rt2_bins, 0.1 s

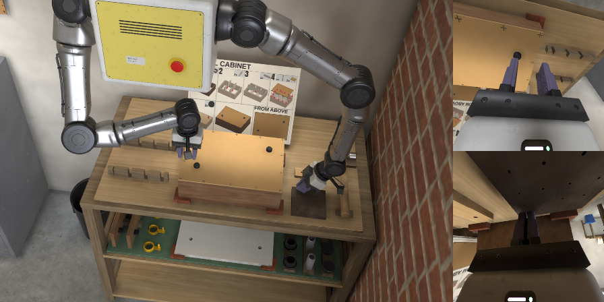R 48 -487 54, 0 50 -87, -100 0 0, 3. L -10 -76 228, 0 0 -100, 0 100 0, 36. Base. Camera -1106 -268 1416, 69 4 -73, 11 -99 5

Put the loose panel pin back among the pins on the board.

0 128 128 127 128 128 128 242 128 128 128 128 128 128 156 128 128 128
